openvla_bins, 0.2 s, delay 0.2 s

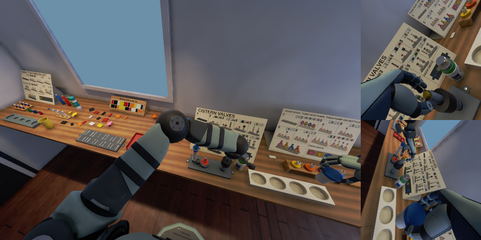R 578 203 453, 0 72 70, -53 -59 61, 46, tips 13 11 104, 19 69 105, 4 70 105, -11 63 102. L 261 185 631, 0 72 70, -51 60 -62, 28, tips 13 -19 105, 20 -59 105, 5 -60 105, -8 -34 55. Base. Head 16 44. Camera 753, 0 -72 -70

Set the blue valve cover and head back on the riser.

128 128 128 128 128 128 98 128 128 128 128 128 128 128 128 128 128 128 128 128 122 122 128 128 128 87 128 128 128 128 128 128 128 128 128 128 128 128 128 128 128 128 128
